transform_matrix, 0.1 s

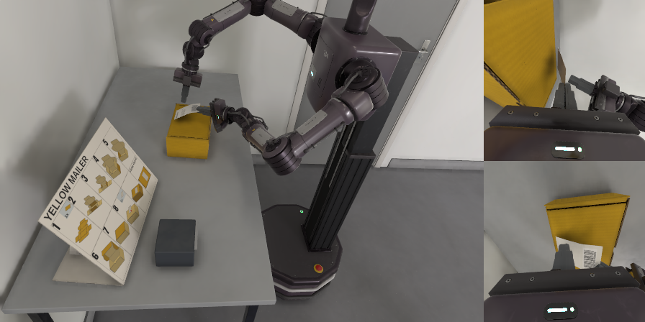R 607 -206 168, 18 16 -97, -98 10 -17, 0. L 538 -143 159, 81 -56 -20, 22 -5 98, 0. Base. Camera 538 991 855, -14 -75 -64, -99 9 11
right matrix: -0.075 -0.981 0.180 0.607 -0.982 0.105 0.160 -0.206 -0.176 -0.165 -0.971 0.168; gripper: 0.000
left matrix: 0.551 0.216 0.806 0.538 0.830 -0.047 -0.555 -0.143 -0.082 0.975 -0.205 0.159; gripper: 0.000
base: 0.000 0.000 0.000

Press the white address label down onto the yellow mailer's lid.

right matrix: -0.067 -0.980 0.186 0.609 -0.984 0.097 0.153 -0.191 -0.168 -0.173 -0.971 0.156
left matrix: 0.550 0.215 0.807 0.531 0.831 -0.048 -0.554 -0.142 -0.080 0.975 -0.205 0.146
